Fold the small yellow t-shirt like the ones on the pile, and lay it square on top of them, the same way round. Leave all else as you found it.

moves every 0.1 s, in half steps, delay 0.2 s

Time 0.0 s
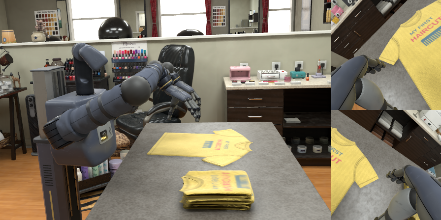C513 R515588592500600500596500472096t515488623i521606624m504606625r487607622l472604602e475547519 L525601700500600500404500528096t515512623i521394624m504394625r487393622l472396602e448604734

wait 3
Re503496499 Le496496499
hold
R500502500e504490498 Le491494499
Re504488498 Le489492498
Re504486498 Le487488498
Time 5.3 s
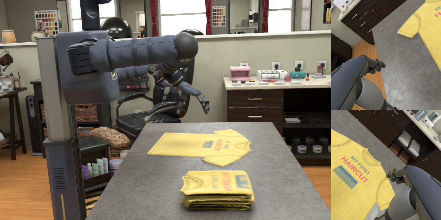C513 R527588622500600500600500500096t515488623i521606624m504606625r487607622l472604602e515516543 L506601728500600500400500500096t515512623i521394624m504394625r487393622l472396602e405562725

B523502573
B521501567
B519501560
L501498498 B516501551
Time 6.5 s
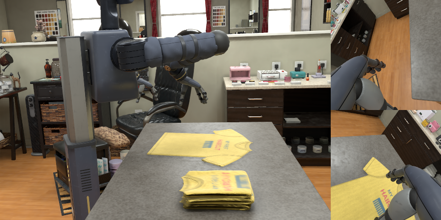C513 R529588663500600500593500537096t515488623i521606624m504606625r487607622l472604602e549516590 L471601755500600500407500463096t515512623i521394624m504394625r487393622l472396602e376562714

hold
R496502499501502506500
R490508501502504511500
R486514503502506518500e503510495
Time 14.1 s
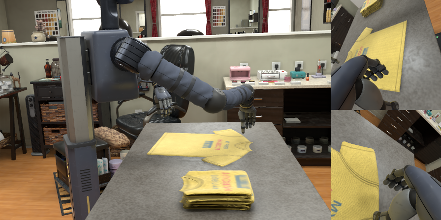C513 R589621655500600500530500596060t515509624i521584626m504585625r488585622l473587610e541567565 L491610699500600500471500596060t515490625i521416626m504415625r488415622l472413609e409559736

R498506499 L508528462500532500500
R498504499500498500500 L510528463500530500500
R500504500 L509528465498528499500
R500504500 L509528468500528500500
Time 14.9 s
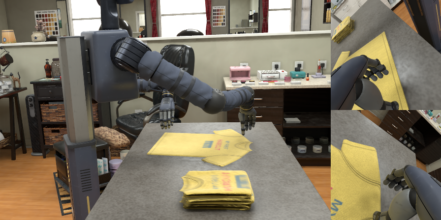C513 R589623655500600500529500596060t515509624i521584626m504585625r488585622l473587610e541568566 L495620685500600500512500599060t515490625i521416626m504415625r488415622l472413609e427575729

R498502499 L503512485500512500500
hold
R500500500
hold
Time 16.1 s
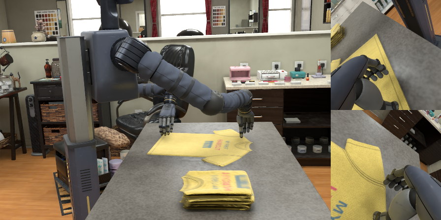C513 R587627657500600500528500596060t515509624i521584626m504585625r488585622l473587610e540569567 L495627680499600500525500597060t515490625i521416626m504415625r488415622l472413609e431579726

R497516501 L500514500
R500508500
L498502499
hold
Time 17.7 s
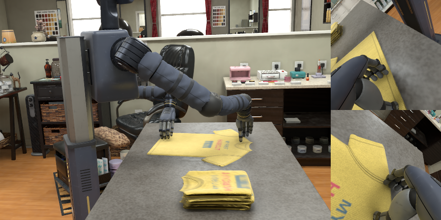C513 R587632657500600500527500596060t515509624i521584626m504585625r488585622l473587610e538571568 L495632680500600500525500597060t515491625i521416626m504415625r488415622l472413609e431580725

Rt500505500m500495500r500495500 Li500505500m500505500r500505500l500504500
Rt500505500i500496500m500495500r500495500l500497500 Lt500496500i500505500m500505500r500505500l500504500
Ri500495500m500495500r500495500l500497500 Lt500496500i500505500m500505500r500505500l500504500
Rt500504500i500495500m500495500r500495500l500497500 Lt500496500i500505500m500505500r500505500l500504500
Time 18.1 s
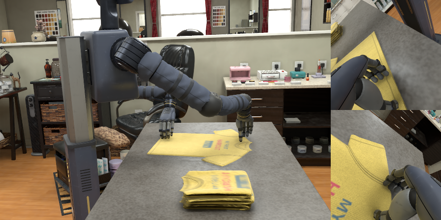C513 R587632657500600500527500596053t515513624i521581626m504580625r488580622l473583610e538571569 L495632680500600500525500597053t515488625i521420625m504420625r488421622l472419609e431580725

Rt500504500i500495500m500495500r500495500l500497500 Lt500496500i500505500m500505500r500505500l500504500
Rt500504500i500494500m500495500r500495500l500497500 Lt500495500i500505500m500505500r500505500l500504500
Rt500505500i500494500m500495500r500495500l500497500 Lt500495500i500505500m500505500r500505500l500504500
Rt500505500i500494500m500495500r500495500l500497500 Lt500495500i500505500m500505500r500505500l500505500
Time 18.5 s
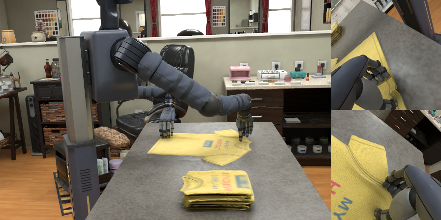C513 R587632657500600500527500596044t515516624i521576626m504573625r488573622l472578610e538571569 L495632680500600500525500597043t515484625i521426625m504426625r488427622l472424609e431580725

Rt500505500i500493500m500495500r500495500l500496500 Lt500494500i500505500m500505500r500505500l500505500
Rt500505500i500493500m500495500r500495500 Lt500494500i500505500m500505500r500505500l500505500
Rt500506500i500493500m500495500r500495500l500496500 Lt501494500i500505500m500505500r500505500l500505500
Rt500506500i500493500m500495500r500495500l500496500 Lt501493500i500505500m500505500r500505500l500506500
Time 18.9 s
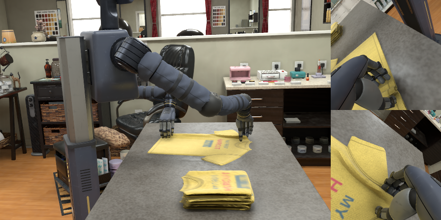C513 R587632657500600500527500596034t515520625i521570626m504568625r488568622l472575610e538571569 L495632680500600500525500597034t514480625i521431625m504431625r488433622l472429609e431580725

Rt500506500i500493500m500495500r500495500l500496500 Lt501493500i500505500m500505500r500505500l500506500
Rt500506500i500492500m500495500r500495500l500495500 Lt500493499i500505500m500505500r500505500l500506500
Rt500507499i500492499m500494499r500494500l500495500 Lt500493499i500506500m500505500r500505500l500506500
Rt500507500i500492499m500494500r500494500l500494500 Lt500494500i500506500m500505500r500505500l500506500
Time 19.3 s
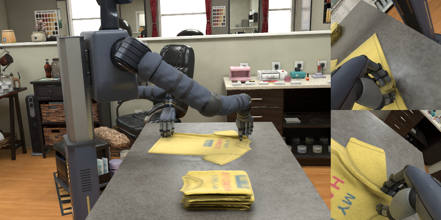C513 R587632657500600500527500596020t515526625i521561626m504560626r488560622l472569610e538571569 L495632680500600500525500597019t515471625i521437626m504438625r488440622l472438609e431580725

R501506498t500506500i500493499m500495500r500494500l500494500 Li500506500m500505500r500505500l501506500
Rt500506500i500494499m500495500r500494500l500494500 Lt500495500i500506500m500505500r500505500l501506500
Rt500508499i500494499m500495500r500494500l500494500 Lt500493500i500507500m500505500r500506500l500506500
Rt500508499m500495500r500495500l501494500 Li500507499m500506500r500506500l500505500
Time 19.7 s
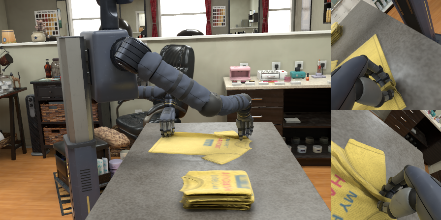C513 R587632657500600500527500596006t515531625i521552626m504553626r488553622l472561610e538571569 L495632679500600500525500597007t515466625i521444626m504443626r488446622l472445610e431580725

Rt501505499i500498500m500499500l501492500 Lt501491499i500508498m500506499
Rt501511497i499495498m500497498l500492499 Lt501495498m500507499
Rt501516495i499493497m500496497 Lt501490497i500505498m500503498
Ri499493498 L501506503500500500500t501485496i499507498m500503498
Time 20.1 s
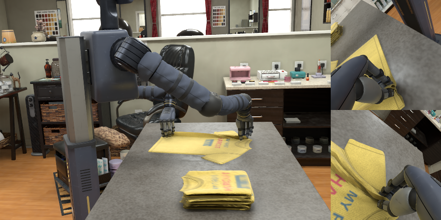C513 R587632657500600500527500596003t515533626i521550626m504551626r488547622l472553610e538571569 L495632679500600500525500597002t514465626i521448626m504448626r487452622l472451610e431580725

Lt502481495i499508497m501503498
hold
hold
hold
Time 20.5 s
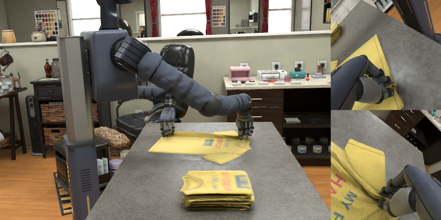C513 R587632657500600500527500596001t514534625i521550625m504551626r488547622l472549609e538571569 L495632680500600500525500597001t515464626i522448626m504448626r487453622l472451610e431580725

Rt502518495i499491497m501495498 Lt502480493i498511496m500505497
R502502501t503526490i499487494m501492496 L500504500t503472489i498515494m500508496
R503500499t504532486i498483492m501491495 L500500500t504466485i497519492m500510495
R503496499t504533486m501490495 L500496500t504465484
R501488498 L500488500
R503480499 L503480499
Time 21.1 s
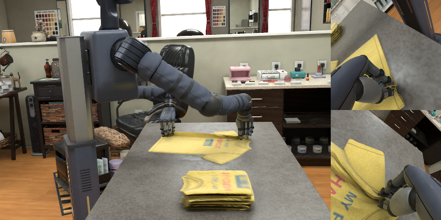C513 R587632657500600500527500596001t515534625i523548625m504551626r488547622l472549609e538571569 L495631680500600500525500597000t515463626i524449626m503448626r487453622l472451610e431580725

R503474499 L503474499
R503470499 L503470499
R504466498 L503466499
R505460496 L504462498
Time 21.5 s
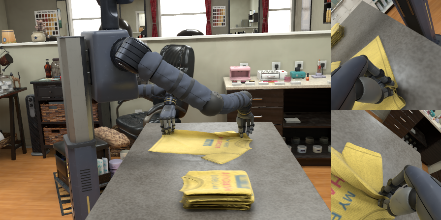C513 R587628657500600500527500596001t515535625i522550626m506552626r488547622l472549609e539570567 L496628680500600500525500597000t514463626i524450626m503448626r488453622l472451610e431579725

R507452497 L504456498
R507448500 L504452498
R507448500 L504450501
R506452499 L503454499
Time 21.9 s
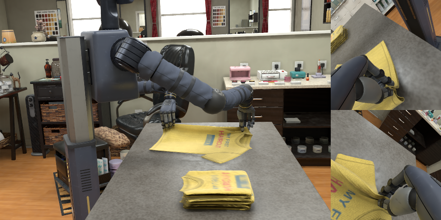C513 R588620656500600500527500596001t515535625i522550626m506552626r488547622l472549609e541567566 L496620679500600500525500597000t514463626i524450626m503448626r488453622l472451610e433577727

R504470498 L503470499
R501490498
hold
hold
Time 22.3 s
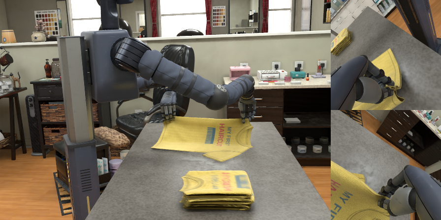C513 R589610656500600500527500596001t515535625i522550626m506552626r488547622l472549609e543564565 L497611679500600500525500597000t514463626i524450626m503448626r488453622l472451610e435575729

L500500500
hold
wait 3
R503488499 L503486499
R506474499 L506474499
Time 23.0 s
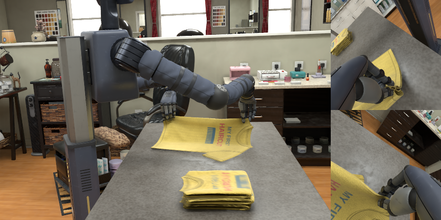C513 R589610656500600500527500596001t515535625i522550626m506552626r488547622l472549609e543563565 L497611679500600500525500597000t514463626i524450626m503448626r488453622l472451610e435575729

R507464497 L508466498
R507464497 L506464499500502500500
R507462500 L507460500
R509460501 L509460501
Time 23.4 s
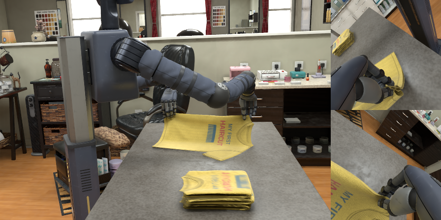C513 R590606656500600500527500596001t515535625i522550626m506552626r488547622l472549609e544562565 L498606679500600500525500597000t514463626i524450626m503448626r488453622l472451610e437574729

R510458499500502500500e512474500 L509456504e521480511
R513456499 L508454505e520468520
R513454499 L509454504500502500500e522470517
R512454500 L511454502e525478509
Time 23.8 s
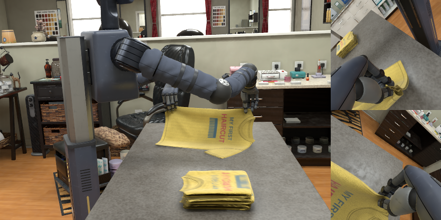C513 R592599656500600500528500596001t515535625i522550626m506552626r488547622l472549609e546558565 L500599679500600500526500597000t514463626i524450626m503448626r488453622l472451610e441572731

R512452500 L512452503e527474510
R513450499500502500500 L514452504e526466515
R513448499 L516452505e527466513
R513448499 L516450505500502500500e526464512
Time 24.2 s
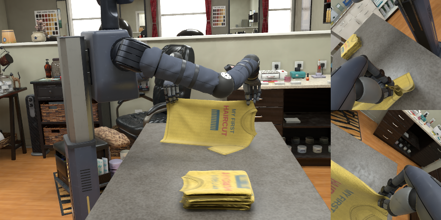C513 R595588656500600500528500596001t515535625i522550626m506552626r488547622l472549609e549552566 L502587680500600500527500596000t514463626i524450626m503448626r488453622l472451610e446566734

R513448499 L514450507e526462512
R514448500500502500500 L515450510e525464509
R514450500500504500500 L513452509500502500500e523464508
R516452501 L514454507500504500500e523460508
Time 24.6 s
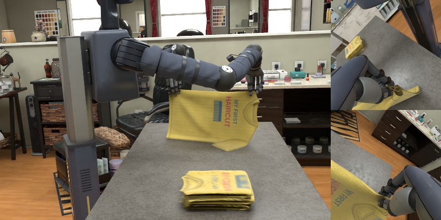C513 R598577656500600500529500596001t515535625i522550626m506552626r488547622l472549609e550546567 L506577681500600500528500596000t514463626i524450626m503448626r488453622l472451610e452558737

R514454500500502500500 L517456507e524464506
R513454502500504500500 L519456508500502500500e523464505
R515456503 L516456508500502500500e520462506
R515458503498502499500 L515458510500504500500e519464503
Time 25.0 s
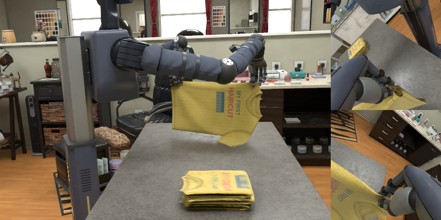C513 R601568656500600500531500595001t515535625i522550626m506552626r488547622l472549609e552540570 L508568683500600500530500595000t514463626i524450626m503448626r487453622l472451610e457550738

R513460502498502499500 L515460510e518466502
R513462502500502500500 L516462508500502500500e518462502
R513468502500502500500 L515464510500502500500e516468501
R512470503500502500500 L515466510e513468502
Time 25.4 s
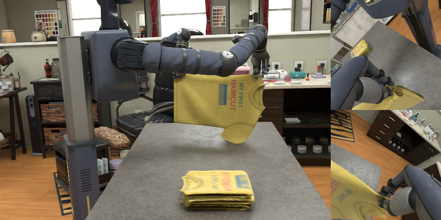C513 R604557656500600500533500594001t515535625i522550626m506552626r488547622l472549609e553534573 L513558685500600500532500595000t514463626i524450626m503448626r487453622l472451610e461542739

R511472505500502500500 L515470510500502500500e511464502
R509474504500502500500 L512476508e509470501
R506484502 L507486504e506488499
hold
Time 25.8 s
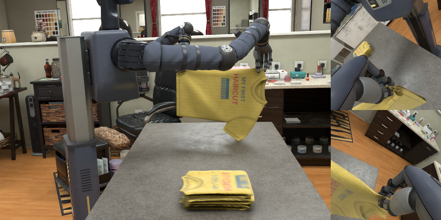C513 R607551657500600500535500594001t515535625i522550626m506552626r488547622l472549609e552529577 L516551687500600500533500594000t514463626i524450626m503448626r488453622l472451610e464535739

L500498500
hold
hold
hold
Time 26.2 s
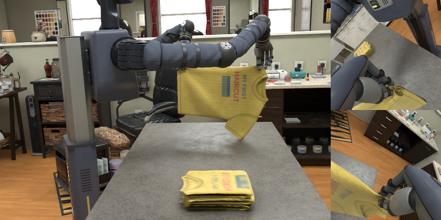C513 R607549657500600500535500594001t515535625i522550626m506552626r488547622l472549609e552527578 L517549688500600500533500594000t514463626i524450626m503448626r487453622l472451610e465533739

hold
hold
hold
hold
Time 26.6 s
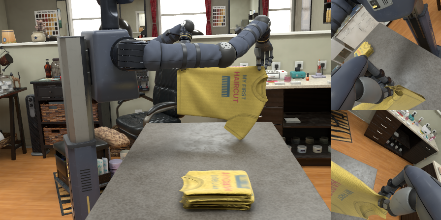C513 R607549657500600500535500594001t515535625i522550626m506552626r488547622l472549609e552527578 L517549688500600500533500594000t514463626i524450626m503448626r487453622l472451610e465533739

hold
hold
hold
hold
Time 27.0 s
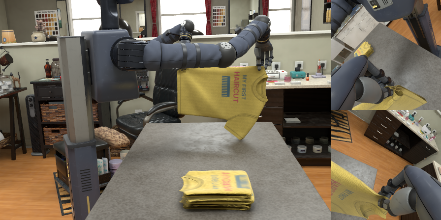C513 R608549657500600500535500594001t515535625i522550626m506552626r488547622l472549609e552527578 L517549688500600500533500594000t514463626i524450626m503448626r488453622l472451610e465533739

hold
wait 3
R498506489501500498500 L497508491501502498500
R494512480503500499500 L492514480
R493518471503500499500 L490518475503500499500
